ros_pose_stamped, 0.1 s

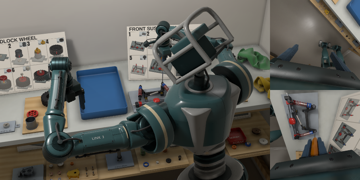R 532 -273 165, 0 0 -100, 96 -30 0, 20. L 339 372 308, 0 0 -100, 0 -100 0, 110. Base. Camera -733 849 1213, 65 -49 -58, -61 -79 -3
right_pose: {position: {x: 0.5325, y: -0.2728, z: 0.1651}, orientation: {x: -0.805, y: -0.593, z: -0.001, w: 0.001}}
right_gripper: {position: 0.0199}
left_pose: {position: {x: 0.3388, y: 0.3719, z: 0.3082}, orientation: {x: 1.000, y: 0.001, z: 0.000, w: 0.001}}
left_gripper: {position: 0.1100}
base: {forward: 0.0000, left: 0.0000, turn_left: 0.000}

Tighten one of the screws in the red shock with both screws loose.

right_pose: {position: {x: 0.5324, y: -0.2738, z: 0.1641}, orientation: {x: -0.634, y: -0.773, z: -0.001, w: 0.001}}
right_gripper: {position: 0.0150}
left_pose: {position: {x: 0.3389, y: 0.3718, z: 0.3082}, orientation: {x: 1.000, y: 0.001, z: 0.000, w: 0.000}}
base: {forward: -0.0001, left: -0.0001, turn_left: 0.000}
